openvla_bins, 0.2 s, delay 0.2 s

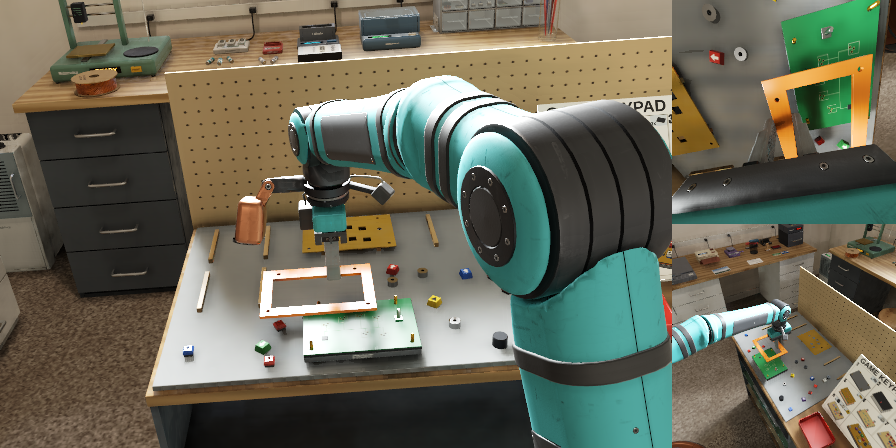R -5 67 1097, 6 87 49, 4 48 -87, 24. Base. Camera 1412, -6 -87 -49

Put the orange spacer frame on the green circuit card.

142 134 124 128 128 128 0 128 128 128
